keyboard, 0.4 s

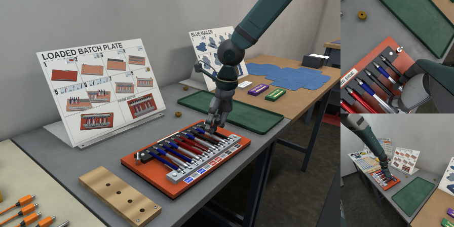R 142 394 742, -40 80 -45, 53 60 59, 8, tips 15 30 124, 15 63 125, 6 44 74. Base. Camera 460, 2 42 91, 100 -5 0

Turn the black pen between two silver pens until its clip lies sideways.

> a12 f6 s13 x1
